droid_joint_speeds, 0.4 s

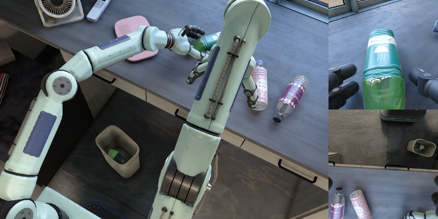R joints -30 42 -30 27 -73 163 -158, 617 -174 1172, 0 0 -100, 0 100 0, 152, tips 0 -92 177, 15 90 178, -15 90 178. L joints 6 66 35 50 -29 27 47, 954 3 886, 66 -56 -50, -64 -76 0, 80, tips 0 52 176, 15 -51 178, -15 -50 178. Torso joints 339. Camera 134 -243 1940, 40 21 -89, 48 -88 1

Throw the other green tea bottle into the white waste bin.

[0.00, 0.00, 0.00, 0.00, 0.00, 0.01, -0.01, 0.00, 0.000, 0.000, 0.000, 0.000, 0.000, 0.000, 0.000, 0.000, 0.000, 0.00, 0.00, 0.00, -0.01, 0.00, 0.00, 0.00, 0.57, 0.000, -0.024, 0.001, 0.000, 0.020, -0.003, 0.000, 0.023, 0.000, 0.000]
